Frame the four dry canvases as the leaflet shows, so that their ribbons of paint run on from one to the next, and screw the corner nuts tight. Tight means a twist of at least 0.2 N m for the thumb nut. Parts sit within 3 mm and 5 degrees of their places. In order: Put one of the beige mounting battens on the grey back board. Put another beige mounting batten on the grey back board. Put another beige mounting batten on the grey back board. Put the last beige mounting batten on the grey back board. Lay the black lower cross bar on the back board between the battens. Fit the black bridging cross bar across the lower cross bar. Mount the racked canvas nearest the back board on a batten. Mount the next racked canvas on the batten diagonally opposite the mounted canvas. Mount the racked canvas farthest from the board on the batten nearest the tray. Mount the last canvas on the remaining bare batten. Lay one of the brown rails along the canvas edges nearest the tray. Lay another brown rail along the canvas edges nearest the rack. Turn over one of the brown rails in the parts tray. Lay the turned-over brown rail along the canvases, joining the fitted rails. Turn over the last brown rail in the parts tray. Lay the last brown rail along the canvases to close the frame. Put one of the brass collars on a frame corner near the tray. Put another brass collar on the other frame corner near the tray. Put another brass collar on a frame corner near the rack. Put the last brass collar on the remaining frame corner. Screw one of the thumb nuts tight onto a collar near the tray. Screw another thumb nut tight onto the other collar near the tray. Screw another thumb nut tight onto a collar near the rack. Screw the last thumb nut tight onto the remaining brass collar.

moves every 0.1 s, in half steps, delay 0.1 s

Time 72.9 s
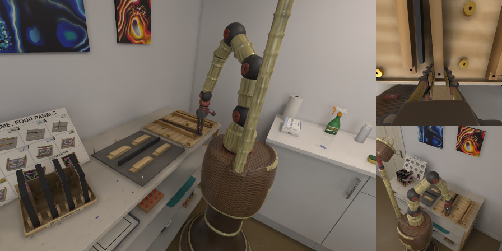C527 R540657541500600499546501589024e559493501

hold
hold
R502492499
R502472499
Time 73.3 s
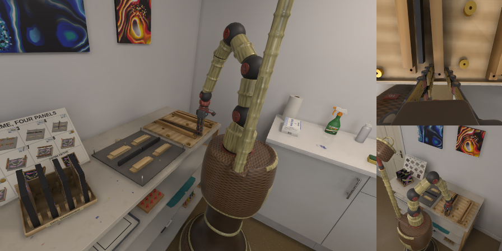C527 R539657541500600499546501589030e559493501

R499448496500502500504
R486430483
R473430463500504500500
R455452441500508500500
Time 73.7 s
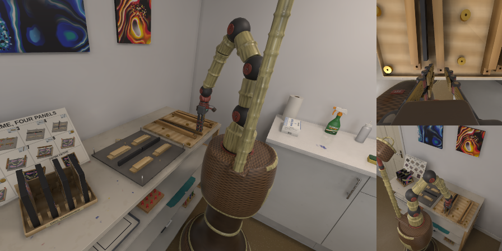C527 R538647539500600499547500588030e562488495

R447478429500510500500
R451496436498510501500
R463498455498506501500
R482498476
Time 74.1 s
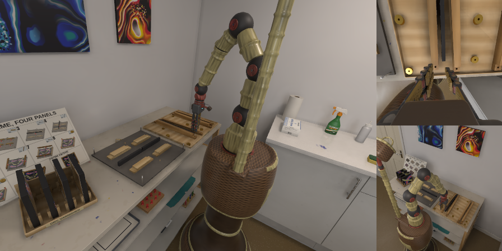C527 R528643527501600500553499585034e560484483

hold
hold
hold
hold
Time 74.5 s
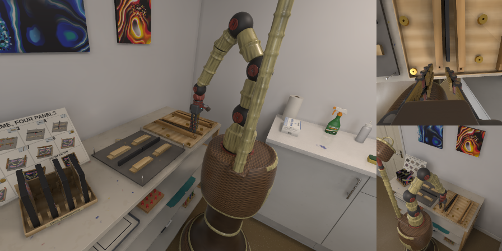C527 R527643526500600500553500585034e560484483

hold
R502518499
R502538499
R502556499
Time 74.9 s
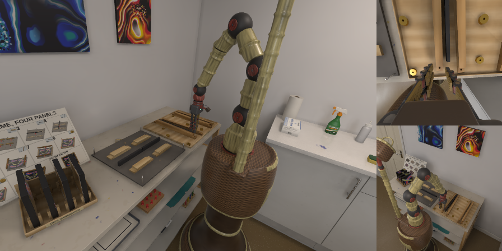C527 R527647525501600499553500585034e558486486

R499554503
R503544501
R503530498
R503514498
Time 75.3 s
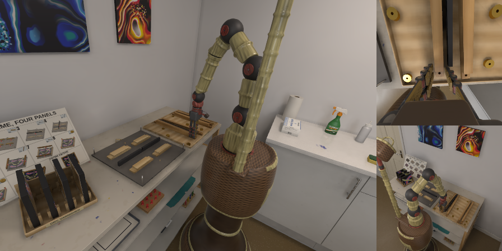C527 R527656526501600499553500585034e553491492

hold
hold
R502496499500500500478
hold
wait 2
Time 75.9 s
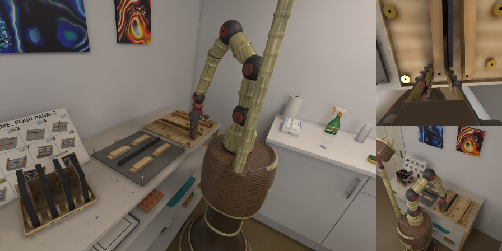C527 R527657526500600499553500585034e552492493

hold
hold
hold
hold
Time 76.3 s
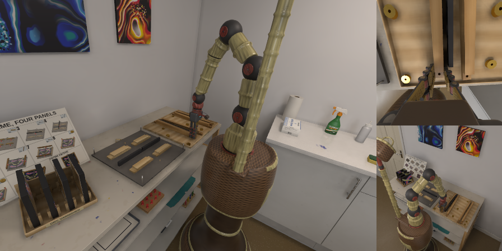C527 R527657526500600499553500585024e552492493

hold
hold
hold
hold
R495496489500504500500
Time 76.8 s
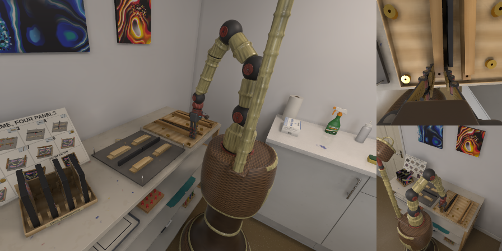C527 R527657526500600499553500585024e552492493

R490494480500508500500
R486496475500508500500
R487498480500506500500
hold
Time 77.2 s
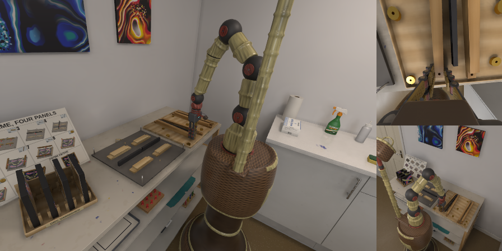C527 R525657523501600500557500582024e551492491

R498498494498502501500
R502498499498500501500
hold
hold
